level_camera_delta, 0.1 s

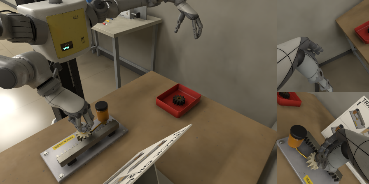R -184 450 407, 0 100 0, 94 0 -35, 19, tips 16 33 134, 25 69 136, 6 67 135, -11 47 60. L 253 331 945, 0 100 0, -80 0 60, 104, tips 9 10 133, 25 -112 135, 7 -113 135, -11 -113 131. Base. Camera 542, 1 61 79, 100 -1 0

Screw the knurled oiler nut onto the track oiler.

R500504501500500500485t500515496i499490497m500493497r500500500 L500500500500500500500 B500500500
